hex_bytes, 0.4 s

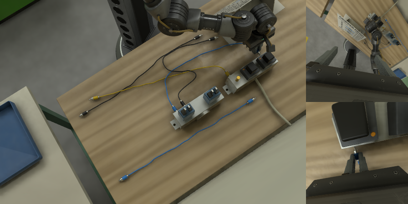R 336 1071 498, 16 98 -10, -84 8 -54, 12. L 268 540 642, 0 100 0, -49 0 -87, 110. Base. Camera 1111, -8 96 26, 100 8 0

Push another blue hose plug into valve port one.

8357FB80A800800800FFA800800800800800800000800800800
